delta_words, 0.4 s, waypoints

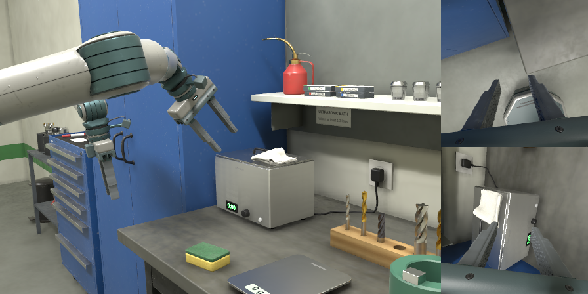R 2 199 1218, 53 76 37, -63 65 -43, 60. L -336 370 1332, 13 99 6, 42 0 -91, 51. Camera 474, -1 18 98, 100 4 0

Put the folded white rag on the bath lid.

R left 8 up 3 near 5 tipaway 0 L away 1 tipaway 0
